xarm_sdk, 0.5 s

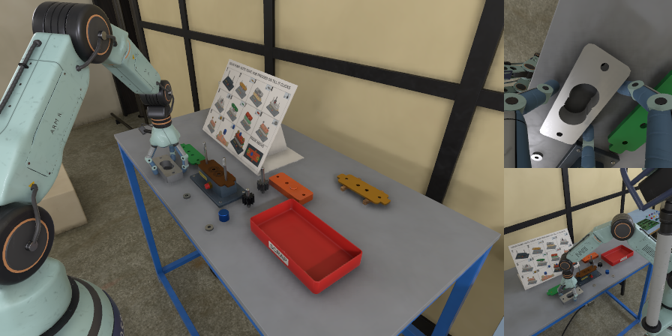R 338 445 16, 0 1 -100, 99 13 0, 85, tips 0 -52 147, 44 26 147, -43 25 147. Base. Camera 185 -496 568, 37 76 -53, 89 -46 -4
arm.set_servo_cartesian([338.4, 445.4, 16.3, -179.9, -0.3, 97.3])
arm.set_gripper_position(511)
arm.move_thumb(0.0, -51.7, 146.9)
arm.move_index(43.6, 26.1, 146.7)
arm.move_middle(-42.7, 25.3, 146.6)
base.move(0.0, 0.0, 0.0)

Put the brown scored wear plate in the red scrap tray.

arm.set_servo_cartesian([338.8, 444.4, 41.0, -179.9, -0.3, 97.3])
arm.set_gripper_position(526)
arm.move_thumb(0.0, -51.1, 146.9)
arm.move_index(44.8, 26.5, 146.7)
arm.move_middle(-45.2, 26.2, 146.6)
base.move(-0.2, -0.1, 0.0)
